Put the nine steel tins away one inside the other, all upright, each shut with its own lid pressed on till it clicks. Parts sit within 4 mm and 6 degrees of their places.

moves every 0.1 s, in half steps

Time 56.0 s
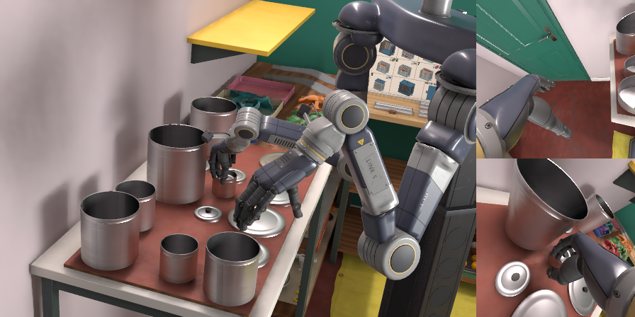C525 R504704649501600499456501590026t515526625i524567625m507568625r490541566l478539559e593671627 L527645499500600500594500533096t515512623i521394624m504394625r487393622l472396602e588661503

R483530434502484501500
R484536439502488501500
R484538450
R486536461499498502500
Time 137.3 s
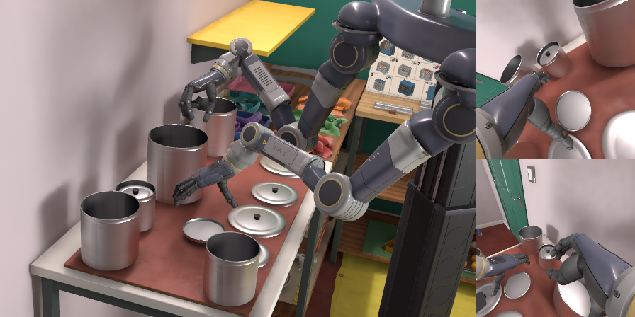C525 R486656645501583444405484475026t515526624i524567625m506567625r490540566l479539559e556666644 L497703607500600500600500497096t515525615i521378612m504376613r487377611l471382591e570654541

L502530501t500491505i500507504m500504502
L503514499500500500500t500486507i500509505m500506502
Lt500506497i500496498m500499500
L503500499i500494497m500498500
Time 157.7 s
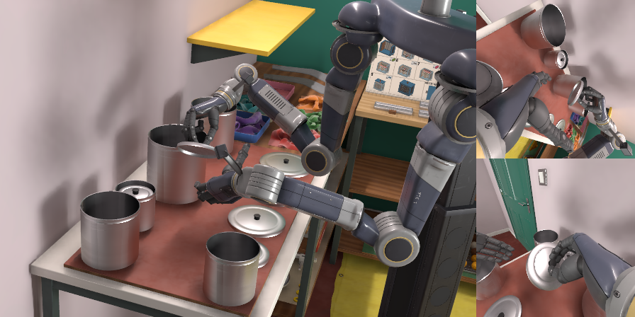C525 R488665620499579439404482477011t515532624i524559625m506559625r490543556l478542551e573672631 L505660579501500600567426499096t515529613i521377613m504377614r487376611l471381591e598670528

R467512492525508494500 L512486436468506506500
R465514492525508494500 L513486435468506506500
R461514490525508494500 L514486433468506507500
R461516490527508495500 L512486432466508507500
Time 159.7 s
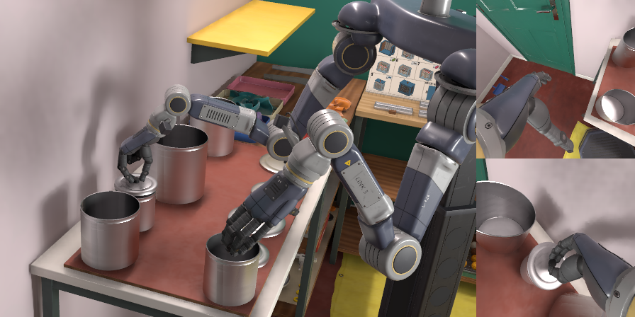C525 R449692617508600498401508494011t515533624i524559625m506559625r490543556l478542551e545662633 L525654499504595531584480551096t515529613i521377613m504377614r487376611l471381591e590663505

L542498419468504506500
L542498419466504505500
L538500429471504504500
L534502440476504502500
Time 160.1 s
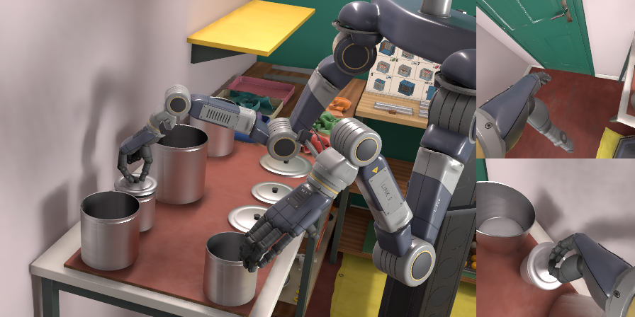C525 R449691617508600498401508494011t515533624i524559625m506559625r490543556l478542551e545662633 L533653482501600509586495551096t515529613i521377613m504377614r487376611l471381591e597665503

L526504452482504502500
L518504466487502502500
L511502481493500502500
hold
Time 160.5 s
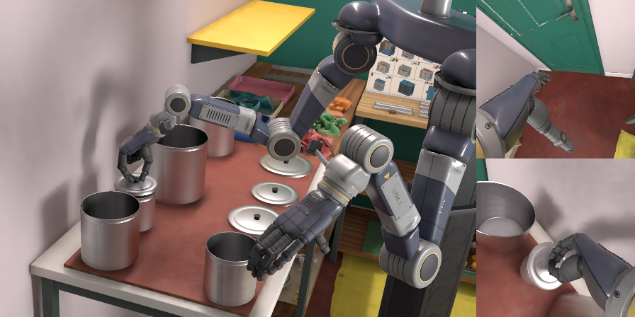C525 R449691617508600498401508494011t515533624i524559625m506559625r490543556l478542551e545662633 L536653476500600500586500550096t515529613i521377613m504377614r487376611l471381591e600666504

hold
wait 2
R503502499502500501500
R503504499503500499500 L504502499
R503504499
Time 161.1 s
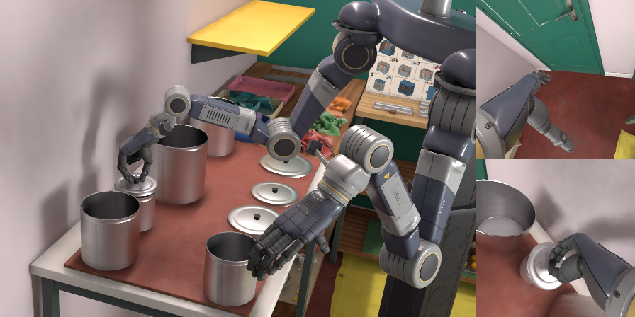C525 R449692617508600498401508494011t515533624i524559625m506559625r490543556l478542551e545662633 L536653476500600500586500550096t515529613i521377613m504377614r487376611l471381591e600666504

R503502499
R503504499501500498500
R503506499
R503506499
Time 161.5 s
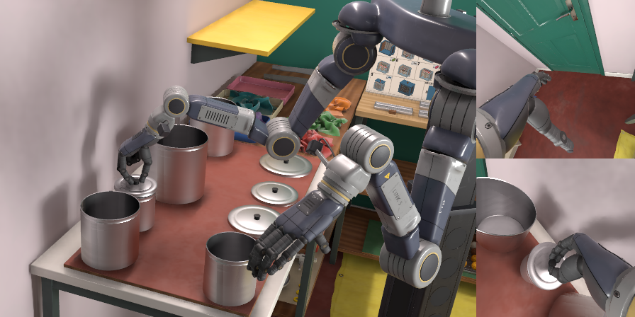C525 R449693617510600499401509494011t515533624i524559625m506559625r490543556l478542551e544662633 L536654476500600500586500550096t515529613i521377613m504377614r487376611l471381591e600666504

R504508499
R504506499
R503504499
R503506499
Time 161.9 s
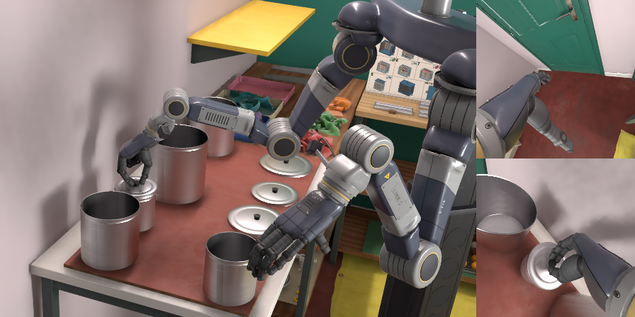C525 R449694617510600499401510494011t515533624i524559625m506559625r490543556l478542551e545662633 L536654476500600500586500550096t515529613i521377613m504377614r487376611l471381591e600666504

R503506499
hold
hold
hold
R503502499
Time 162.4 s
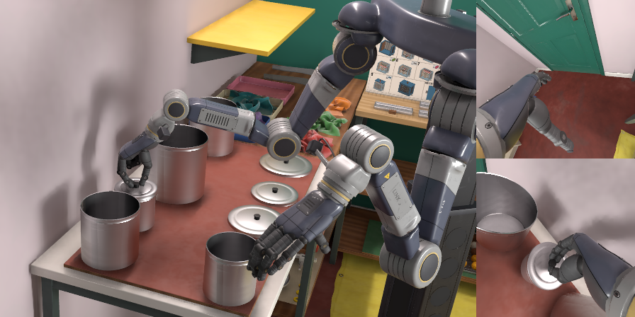C525 R449695617510600499401510494011t515533624i524559625m506559625r490543556l478542551e545662632 L536654476500600500586500550096t515529613i521377613m504377614r487376611l471381591e600666504

hold
R503504499
R503504499
R504506499t502509498i499497499
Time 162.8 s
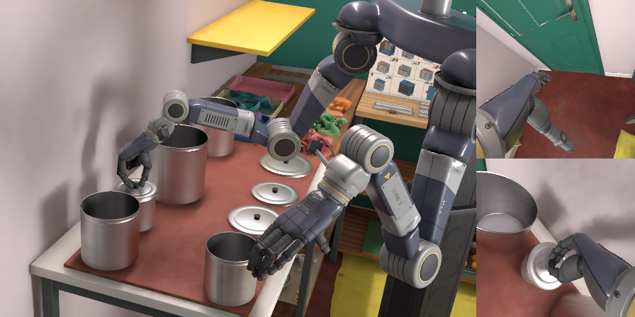C525 R449696617510600499401509494011t515533624i524559625m506559625r490543556l478542551e545662632 L536653476500600500586500550096t515529613i521377613m504377614r487376611l471381591e600666504

R504506499
R504508499
R504510499
R504512499
hold
R504514499
R504516499
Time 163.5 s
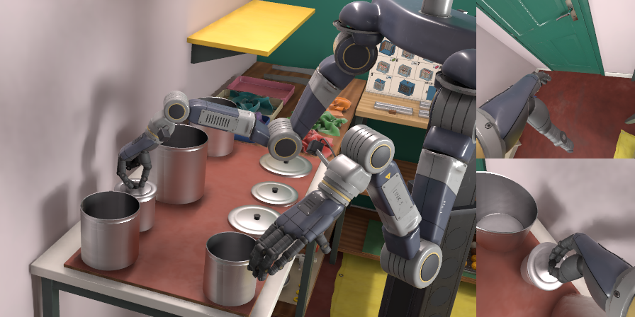C525 R449696617508600499401508494011t515532624i524559625m506558625r490543556l478542551e545662632 L537653476500600500586500550096t515529613i521377613m504377614r487376611l471381591e600666504

R504518499t501509497i500499500
R504520499
hold
Rt501510497m500499500
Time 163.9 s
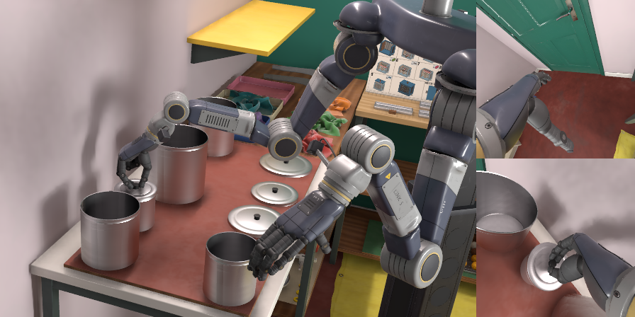C525 R449696617508600499401508494011t515532624i524558624m506558624r490543556l478542551e545662632 L537654476500600500586500550096t515529613i521377613m504377614r487376611l471381591e600666504

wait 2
R506512500
R506508500
R504506499
R504502499
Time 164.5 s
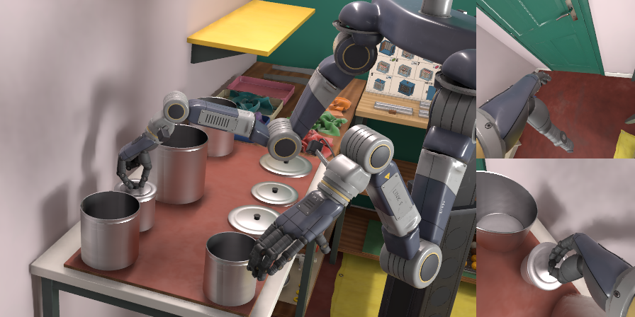C525 R449696617509600499401509494011t515532624i524559625m506559625r490543556l478542551e545662632 L536654476500600500586500550096t515529613i521377613m504377614r487376611l471381591e600666504

R504500499
R504498499i500497499m499497499 L503502499
R503496499
R503496499
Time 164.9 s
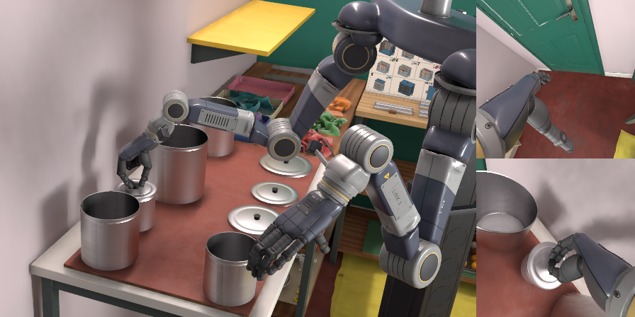C525 R449696617510600499401510494011t515533623i525560625m506559625r490543556l478542551e545662632 L536654476500600500586500550096t515529613i521377613m504377614r487376611l471381591e600666504

hold
R503496499
hold
hold
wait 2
